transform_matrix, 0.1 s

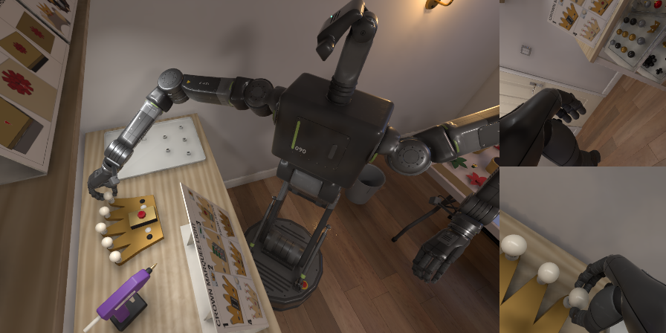R 430 -634 62, 0 1 -100, 74 -67 0, 27, tips 15 24 124, 24 66 125, 6 66 125, -10 40 63, -21 39 57. L 113 434 162, 36 27 -89, -77 63 -11, 60, tips 15 -9 124, 21 -84 125, 4 -84 125, -12 -85 122, -27 -84 111. Base. Camera 632 90 896, -58 -31 -75, -53 85 5
right matrix: 0.669 0.743 0.000 0.430 0.743 -0.669 0.007 -0.634 0.005 -0.004 -1.000 0.062; gripper: 0.027; thumb: 0.015 0.024 0.124; index: 0.024 0.066 0.125; middle: 0.006 0.066 0.125; ring: -0.010 0.040 0.063; little: -0.021 0.039 0.057
left matrix: -0.532 -0.769 0.355 0.113 -0.728 0.629 0.273 0.434 -0.434 -0.113 -0.894 0.162; gripper: 0.060; thumb: 0.015 -0.009 0.124; index: 0.021 -0.084 0.125; middle: 0.004 -0.084 0.125; ring: -0.012 -0.085 0.122; little: -0.027 -0.084 0.111
base: 0.000 0.000 0.000

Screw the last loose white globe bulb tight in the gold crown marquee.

right matrix: 0.911 0.413 -0.002 0.431 0.413 -0.911 0.002 -0.633 0.000 -0.003 -1.000 0.062; gripper: 0.013; thumb: 0.017 0.039 0.120; index: 0.022 0.056 0.123; middle: 0.006 0.058 0.122; ring: -0.010 0.040 0.061; little: -0.020 0.040 0.055
left matrix: -0.532 -0.769 0.355 0.113 -0.728 0.629 0.272 0.434 -0.432 -0.114 -0.895 0.162; index: 0.021 -0.084 0.126; ring: -0.012 -0.086 0.122; little: -0.028 -0.087 0.109
